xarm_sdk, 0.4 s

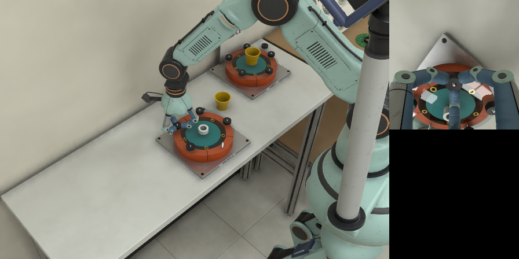R 474 176 892, 0 0 -100, 3 -100 0, 18, tips 0 -17 131, 15 7 131, -14 9 131. Base. Camera -186 945 1932, 42 -55 -72, -79 -61 1
arm.set_servo_cartesian([473.5, 175.8, 891.6, 179.9, 0.2, 1.8])
arm.set_gripper_position(106)
arm.move_thumb(0.0, -16.9, 131.4)
arm.move_index(15.2, 6.9, 131.2)
arm.move_middle(-14.1, 9.3, 131.3)
base.move(0.0, 0.0, 0.0)

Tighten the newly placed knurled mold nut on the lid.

arm.set_servo_cartesian([473.5, 175.9, 892.6, 179.9, 0.3, -42.8])
arm.set_gripper_position(20)
arm.move_thumb(0.0, -14.9, 130.4)
arm.move_index(10.4, 6.6, 129.3)
arm.move_middle(-11.9, 6.6, 129.3)
base.move(0.0, 0.2, 0.0)
